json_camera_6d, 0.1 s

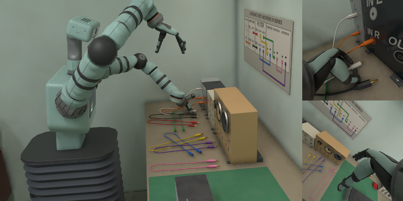R 72 -193 1310, 3 90 43, 100 -1 -5, 81, tips 13 -10 103, 18 89 104, 3 90 105. L 250 72 2047, 57 76 29, 5 33 -94, 11, tips 14 -23 90, 14 -56 92, 6 -36 62. Base. Camera 1562, -9 -94 -33
{"right": {"position": [0.072, -0.193, 1.310], "rotation": [0.041, -0.426, 0.904, 0.999, -0.008, -0.050], "gripper": 0.081, "thumb": [0.013, -0.010, 0.103], "index": [0.018, 0.089, 0.104], "middle": [0.003, 0.090, 0.105]}, "left": {"position": [0.250, 0.072, 2.047], "rotation": [0.817, -0.556, -0.151, 0.048, 0.326, -0.944], "gripper": 0.011, "thumb": [0.014, -0.023, 0.090], "index": [0.014, -0.056, 0.092], "middle": [0.006, -0.036, 0.062]}, "base": [0.000, 0.000, 0.000]}

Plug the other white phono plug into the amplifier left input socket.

{"right": {"position": [0.073, -0.193, 1.311], "rotation": [0.041, -0.426, 0.904, 0.999, -0.008, -0.049], "gripper": 0.081, "thumb": [0.013, -0.010, 0.103], "index": [0.018, 0.089, 0.104], "middle": [0.003, 0.090, 0.105]}, "left": {"position": [0.250, 0.073, 2.047], "rotation": [0.817, -0.556, -0.151, 0.047, 0.326, -0.944], "gripper": 0.009, "thumb": [0.014, -0.025, 0.090], "index": [0.014, -0.053, 0.092], "middle": [0.006, -0.036, 0.061]}, "base": [0.000, 0.000, -0.001]}
